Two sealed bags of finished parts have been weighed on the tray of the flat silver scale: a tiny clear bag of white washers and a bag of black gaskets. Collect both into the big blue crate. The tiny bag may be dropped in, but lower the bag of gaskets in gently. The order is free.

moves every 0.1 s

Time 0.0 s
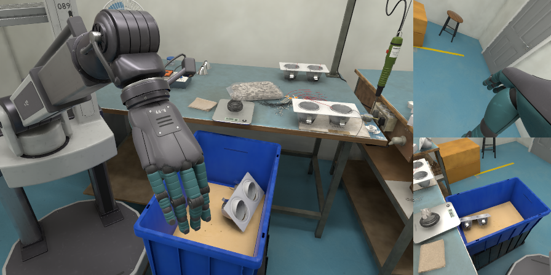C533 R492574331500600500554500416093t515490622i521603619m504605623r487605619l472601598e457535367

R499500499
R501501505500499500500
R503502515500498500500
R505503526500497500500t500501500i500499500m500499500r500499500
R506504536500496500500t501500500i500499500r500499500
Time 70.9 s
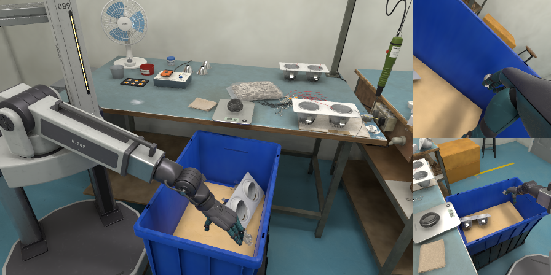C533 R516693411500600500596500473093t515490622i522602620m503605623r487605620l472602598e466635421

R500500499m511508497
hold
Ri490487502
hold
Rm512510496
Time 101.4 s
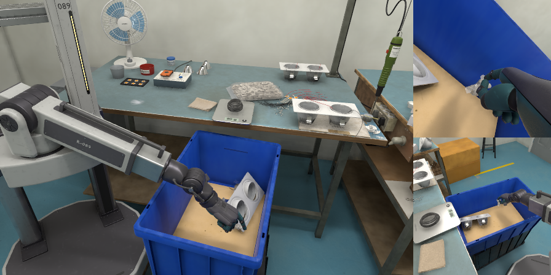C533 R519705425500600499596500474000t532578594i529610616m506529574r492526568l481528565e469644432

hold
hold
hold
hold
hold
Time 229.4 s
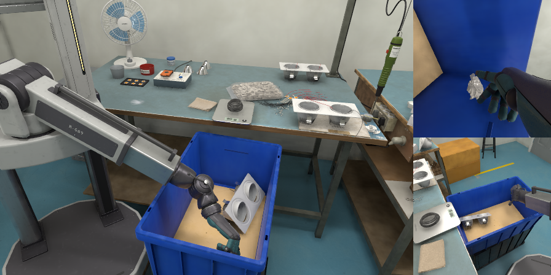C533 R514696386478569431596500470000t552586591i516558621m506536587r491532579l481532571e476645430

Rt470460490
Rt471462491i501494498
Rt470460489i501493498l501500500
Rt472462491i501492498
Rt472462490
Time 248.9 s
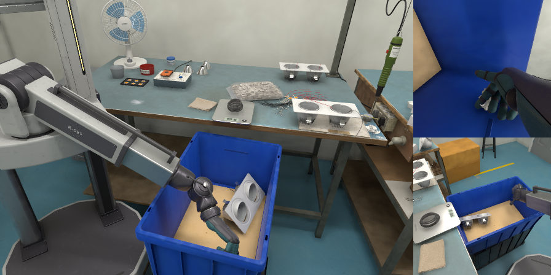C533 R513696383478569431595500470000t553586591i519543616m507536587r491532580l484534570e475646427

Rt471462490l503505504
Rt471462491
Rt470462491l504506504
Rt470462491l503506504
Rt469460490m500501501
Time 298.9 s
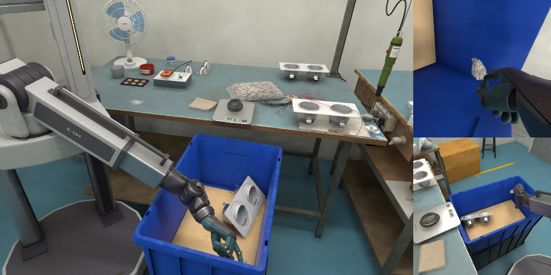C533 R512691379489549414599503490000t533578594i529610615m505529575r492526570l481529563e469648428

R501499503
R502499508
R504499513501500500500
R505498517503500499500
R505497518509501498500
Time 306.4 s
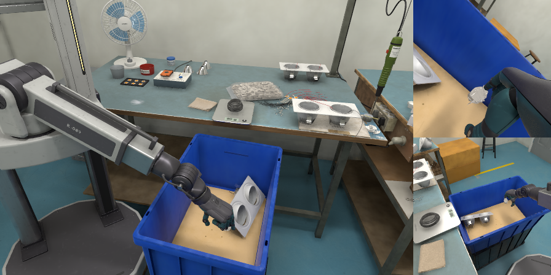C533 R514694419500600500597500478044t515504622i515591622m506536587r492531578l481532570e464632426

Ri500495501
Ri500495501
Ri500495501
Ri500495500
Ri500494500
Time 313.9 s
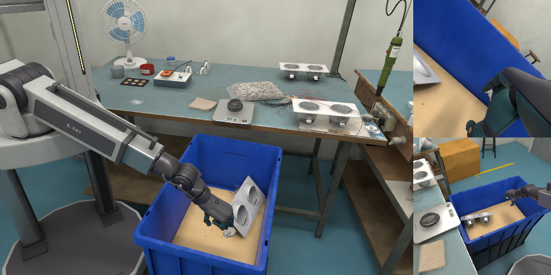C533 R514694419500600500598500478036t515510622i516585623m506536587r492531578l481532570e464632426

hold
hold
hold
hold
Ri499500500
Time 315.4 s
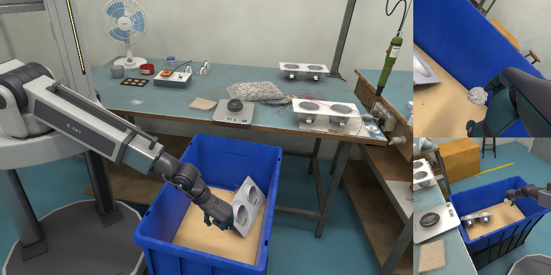C533 R514694419500600500597500478035t515510622i515585623m506536587r492531578l481532570e464632426

hold
hold
hold
hold
hold
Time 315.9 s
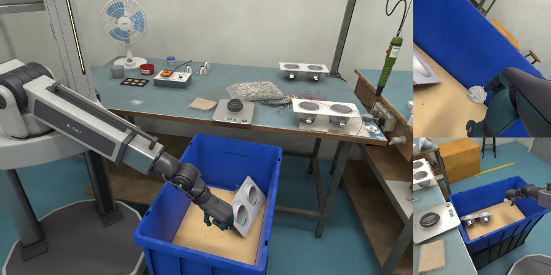C533 R514694419500600500597500478036t515510622i515585623m506536587r492531578l481532570e464632426

hold
hold
hold
hold
hold
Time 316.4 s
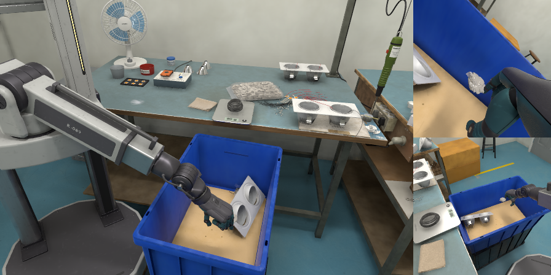C533 R514694419500600500598500478036t515510622i515585623m506536587r492531578l481532570e464632426

hold
hold
hold
hold
hold
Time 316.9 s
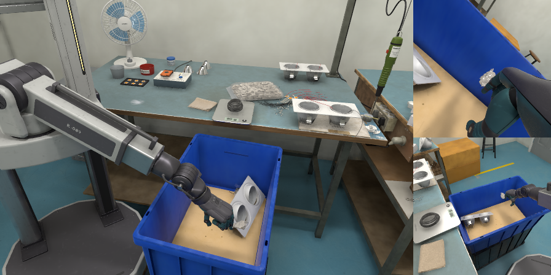C533 R514694419500600500598500478035t515510622i515585623m506536587r492531578l481532570e464632426

hold
hold
hold
hold
hold
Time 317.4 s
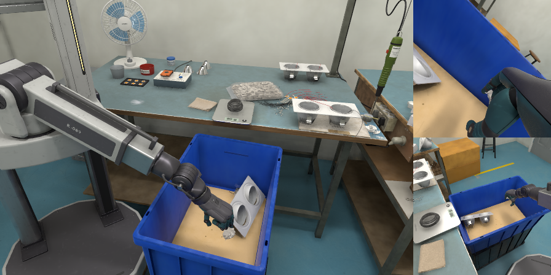C533 R514694419500600500597500478035t515510622i515585623m506536587r492531578l481532570e464632426

hold
hold
hold
hold
hold
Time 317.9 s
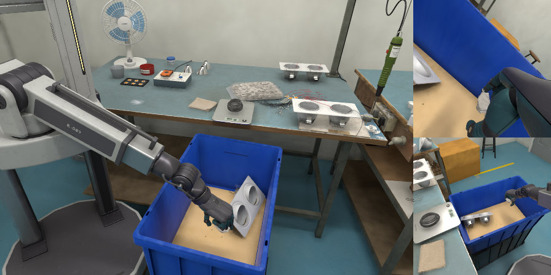C533 R514694419500600500598500478035t515510622i515584623m506536587r492531578l481532570e464632426

hold
hold
hold
hold
Ri500501500
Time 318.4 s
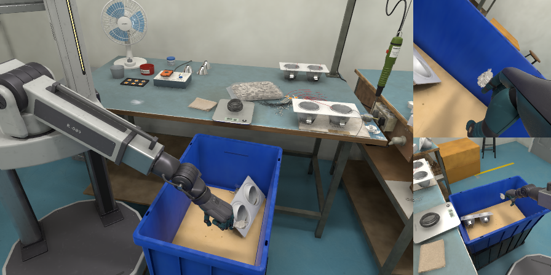C533 R514694419500600500598500478035t515510622i515585623m506536587r492531578l481532570e464632426

hold
hold
hold
hold
hold
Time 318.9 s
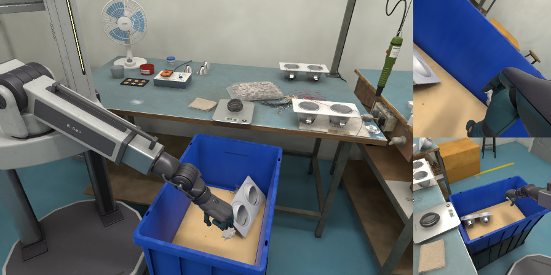C533 R514694419500600500598500478036t515510622i515586623m506536587r492531578l481532570e464632426

hold
hold
hold
hold
hold
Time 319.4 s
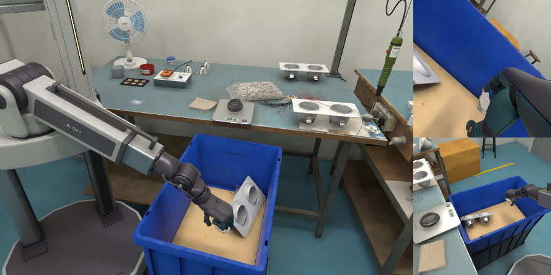C533 R514694419500600500598500478036t515510622i515585623m506536587r492531578l481532570e464632426

hold
hold
hold
hold
Ri499499500
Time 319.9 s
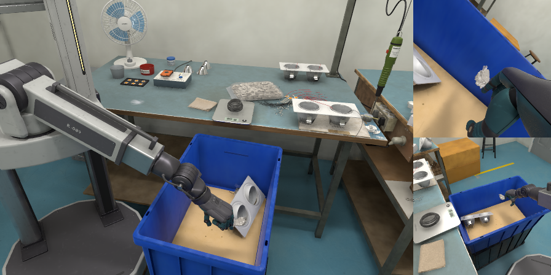C533 R514694419500600500598500478036t515510622i516586623m506536587r492531578l481532570e464632426

Ri499499500
hold
hold
hold
hold
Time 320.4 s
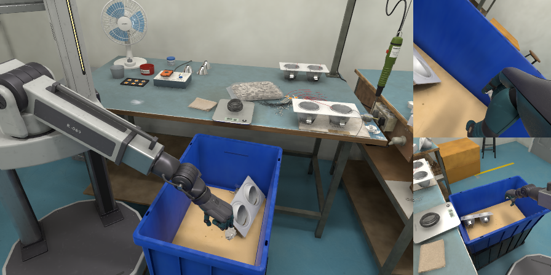C533 R514694419500600500598500478036t515510622i515585623m506536587r492531578l481532570e464632426

hold
hold
hold
hold
hold
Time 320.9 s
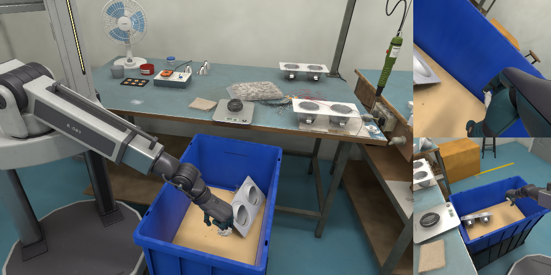C533 R514694419500600500597500478036t515510622i515585623m506536587r492531578l481532570e464632426

Rt500498501i501504500m500503506r499501502
Rt500492501i502510499m498516522r499503515l500501507
Rt500485500i503515497m497536533r496527538l497513524
Rt500484499i505514497m498553528r496552541l492544534
Rt500488499m500551514r496565524l489560522
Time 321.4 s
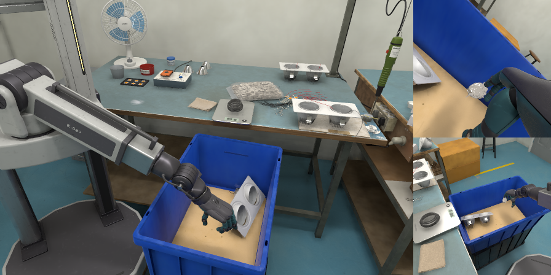C533 R514694419500600500598500478082t515494622i519601620m503581623r487568621l476559603e464632426

Ri503505499m501531504r500547505l493553503
Rm501518499r501525497l499526495
Rm500510499r501510497l501512495
Rm500504499
hold
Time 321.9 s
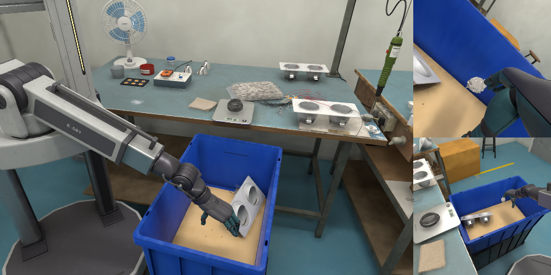C533 R514694419500600500597500478093t515490622i522605619m504605623r488606619l472601599e464632426

hold
hold
Ri498498501
hold
hold
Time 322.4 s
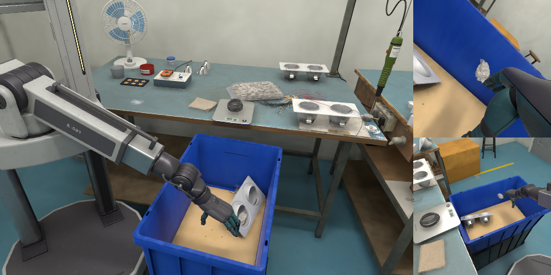C533 R514694419500600500598500478093t515490622i521603619m504606623r488606619l472601599e464632426

Ri499499500
hold
Ri501500500
Ri501501500
Rm500499500
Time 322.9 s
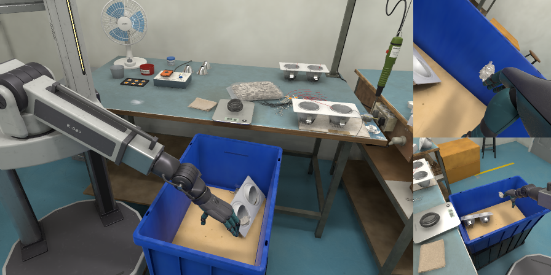C533 R514694419500600500598500478093t515490622i521603619m504606623r488606619l472601599e464632426

Ri500501500
hold
hold
Rm501500500
Ri499501499
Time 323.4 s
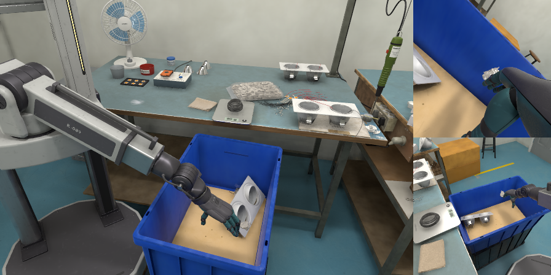C533 R514694419500600500597500478093t515490622i522602619m504606622r488606619l472601599e464632426

hold
Ri499502499
hold
Rm502502500
Ri497497501m503504500
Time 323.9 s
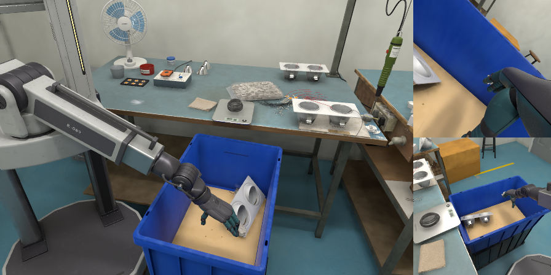C533 R514694419500600500597500478093t515490622i524608617m502600624r488606619l472601599e464632426

Ri496495502
Ri495494502m504507499
Ri495493502m504508498
Ri494492503m504509498
Ri493491503m505509498
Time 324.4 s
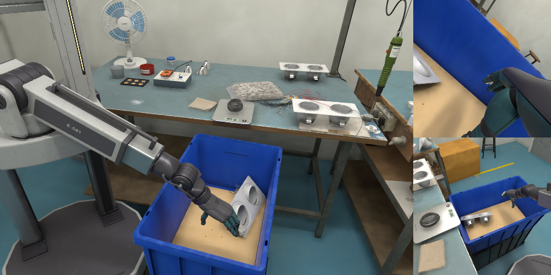C533 R514694419500600500597500478093t515490622i524608617m502602624r488606619l472601599e464632426

Ri493490503m505510498
Ri493489503m505510497
Rm506512497
Ri493487504m506513496
Ri493485504
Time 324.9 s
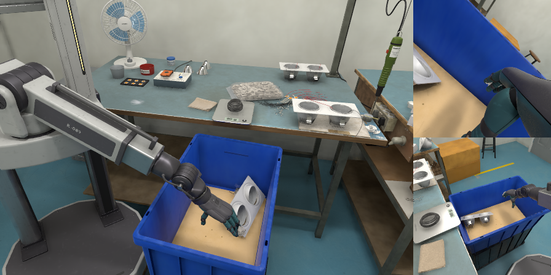C533 R514694419500600500597500478093t515490622i522610616m505599624r488606619l472601599e464632426

Ri494483505m505515496
Ri495481505m504518495
Ri496478507m503521495
Ri496476507m502524494
Ri497474508m500526493
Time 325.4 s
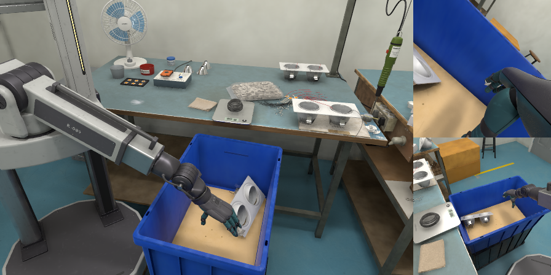C533 R514694419500600500597500478093t515490622i520611616m507595624r488605620l472601599e464632426

Ri497473507m500529492r499501500
Ri497472507m500530491
Ri497473507m499532490r499502500
Rm499534489
Rm499535489
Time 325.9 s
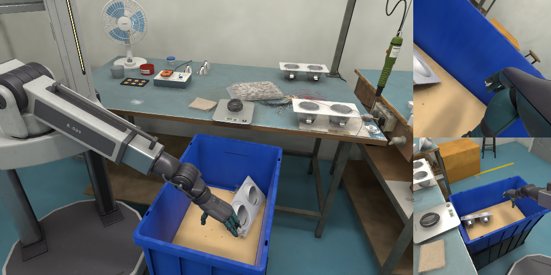C533 R514694419500600500597500478093t515490622i521610616m505597624r487606620l472601599e464632426

Ri497473507m500536488
Rm500536487
Ri497473507m500536485r500501499
Rr501500500
Rm501535484
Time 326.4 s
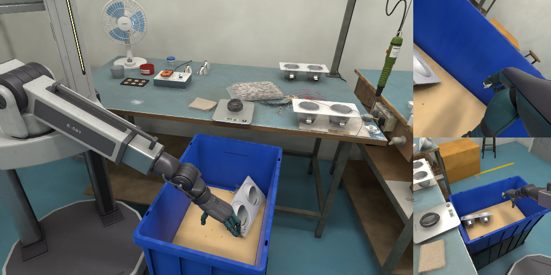C533 R514694419500600500597500478093t515490622i521597621m502623617r488606619l472601599e464632426

Rm504524487
Ri498494501m501491505
Ri500506499m500478511
Ri501511498m500477510
Ri502513497m500483506
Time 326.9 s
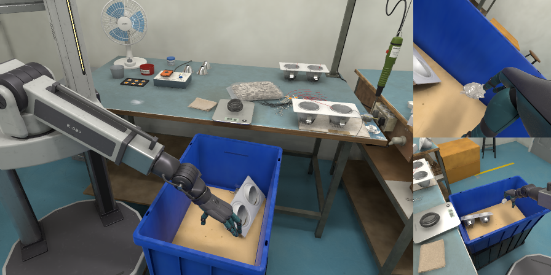C533 R514694419500600500597500478093t515490622i519592622m504612620r488606620l472601599e464632426

Ri502512497
Ri502509498m500495502
Ri501507498
Rm500498501
Ri501504499
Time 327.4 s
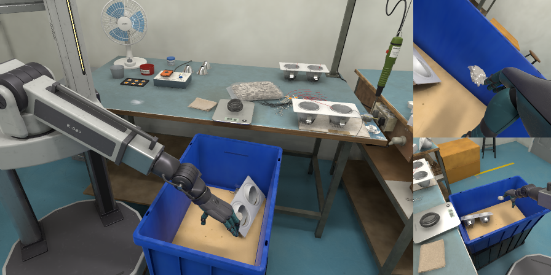C533 R514694419500600500598500478093t515490622i522605618m503604624r488606620l472601599e464632426

Rm501500500
Ri499500500
Ri499499500
hold
Ri498499500m501501499
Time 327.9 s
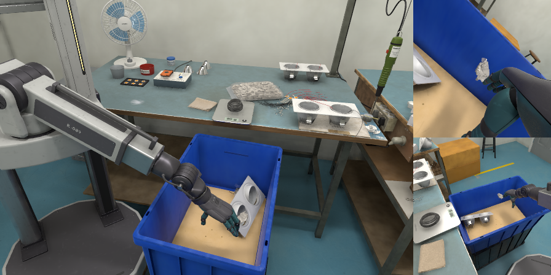C533 R514694419500600500597500478093t515490622i523605618m503604623r488606620l472601599e464632426

hold
Ri498499501
Ri498499500
hold
hold
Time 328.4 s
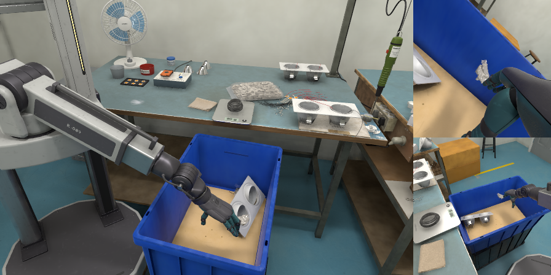C533 R514694419500600500597500478093t515490622i521603619m504606622r488606620l472601599e464632426

Rm501499501
hold
Ri499501499
Ri500501499
hold
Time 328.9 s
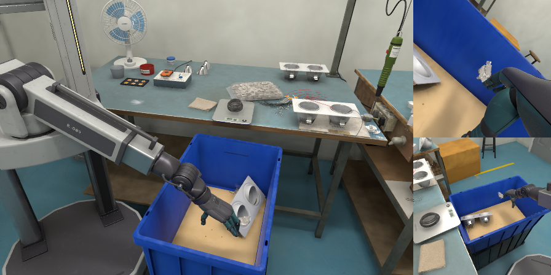C533 R514694419500600500598500478093t515490622i521602619m504606623r488606620l472601599e464632426

Ri500502499m500499500
hold
Ri500502499
Ri500501500
hold
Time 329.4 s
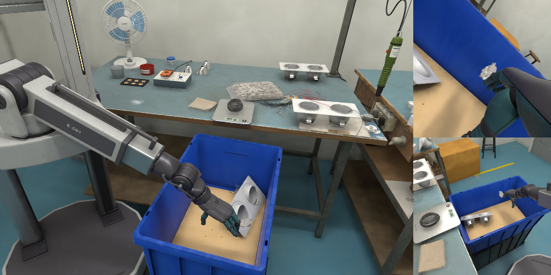C533 R514694419500600500598500478093t515490622i522605618m503605623r488606620l472601599e464632426

Ri500499501
Rm501501500
Ri498497501
Ri498497501
Ri497495501m502505499
